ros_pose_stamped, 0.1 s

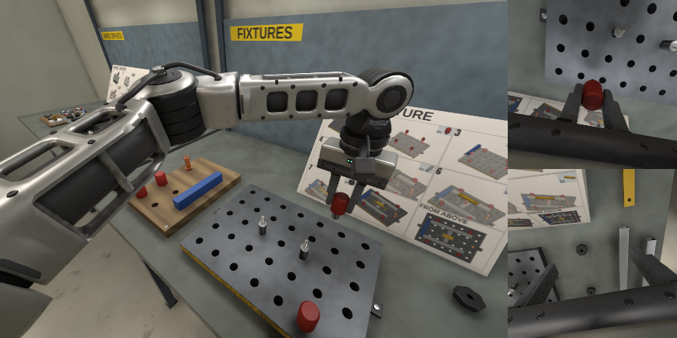R 432 -340 216, 0 0 -100, -20 -98 0, 110. L 448 -44 126, -1 0 -100, 30 95 0, 29. Base. Head 19 34. Camera 124 29 397, 78 27 -56, 32 -95 0
right_pose: {position: {x: 0.4320, y: -0.3398, z: 0.2159}, orientation: {x: -0.995, y: 0.101, z: -0.001, w: 0.000}}
right_gripper: {position: 0.1100}
left_pose: {position: {x: 0.4476, y: -0.0445, z: 0.1259}, orientation: {x: -0.154, y: -0.988, z: -0.001, w: 0.004}}
left_gripper: {position: 0.0290}
base: {forward: 0.0000, left: 0.0000, turn_left: 0.000}
head: {pan: 0.330, tilt: 0.596}

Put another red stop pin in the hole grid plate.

right_pose: {position: {x: 0.4318, y: -0.3397, z: 0.2161}, orientation: {x: -0.995, y: 0.101, z: -0.001, w: 0.001}}
left_pose: {position: {x: 0.4509, y: -0.0666, z: 0.0989}, orientation: {x: -0.149, y: -0.989, z: -0.001, w: -0.001}}
left_gripper: {position: 0.0170}
